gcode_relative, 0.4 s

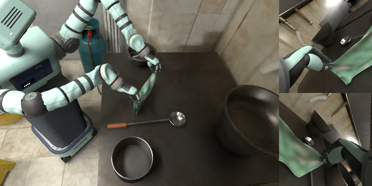R 593 246 945, 39 9 -92, 89 22 40, 0, tips 13 32 105, 18 44 106, 4 43 105. L 552 463 946, 30 5 -95, -93 -18 -31, 0, tips 12 -31 105, 20 -41 105, 3 -41 105. Camera 845 -116 1613, -33 49 -81, 77 63 7

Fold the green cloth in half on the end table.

G4 P0
